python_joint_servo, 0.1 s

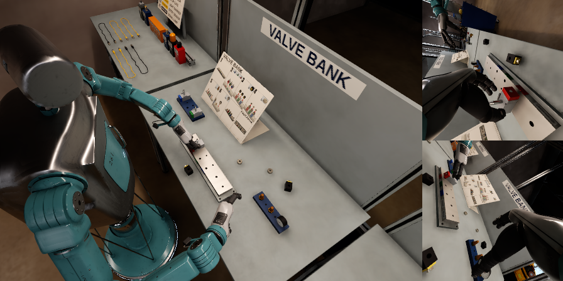R joints 5 39 1 111 76 -52 -56, 480 -260 173, 50 18 -84, 45 78 44, 96, tips 15 -12 123, 21 106 124, 4 106 125. L joints 22 42 -46 123 29 -57 -29, 426 143 97, 52 18 -84, -25 97 5, 45, tips 15 -17 124, 23 -77 125, 6 -77 125. Torso joints 410. Base. Camera 328 -525 977, 16 59 -79, 97 -26 0
right.servo_j([0.095, 0.677, 0.015, 1.943, 1.325, -0.903, -0.973])
right.gripper.move(0.096)
right.move_thumb(0.015, -0.012, 0.123)
right.move_index(0.021, 0.106, 0.124)
right.move_middle(0.004, 0.106, 0.125)
left.servo_j([0.391, 0.742, -0.798, 2.142, 0.499, -0.997, -0.504])
left.gripper.move(0.045)
left.move_thumb(0.015, -0.017, 0.124)
left.move_index(0.023, -0.077, 0.125)
left.move_middle(0.006, -0.077, 0.125)
torso.move(0.410)
base.move(0.000, 0.000, 0.000)

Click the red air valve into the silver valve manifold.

left.servo_j([0.378, 0.734, -0.805, 2.102, 0.484, -0.950, -0.519])
left.move_thumb(0.015, -0.016, 0.124)
